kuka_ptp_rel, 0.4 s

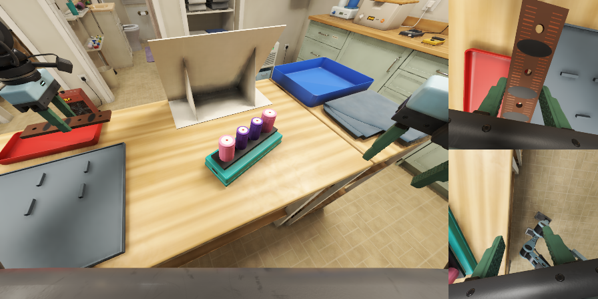R joints 141 66 -76 131 117 -107 -61, 350 -279 177, 0 0 -100, -75 -66 -1, 58. L joints 137 62 -96 83 -84 98 -49, 549 448 102, -1 0 -100, -94 -34 1, 49. Torso joints 327. Base. Head 0 51. Camera 216 0 382, 63 0 -77, 0 -100 0

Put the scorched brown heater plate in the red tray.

R: PTP_REL {A1 -0.42, A2 0.14, A3 -0.26, A4 0.15, A5 -0.42, A6 0.29, A7 -0.16}
L: PTP_REL {A1 0.25, A2 -0.95, A3 -1.30, A4 -17.78, A5 -2.00, A6 0.56, A7 -17.89}
L: GRIP(39.4)
SET_torso({t1 2.7})
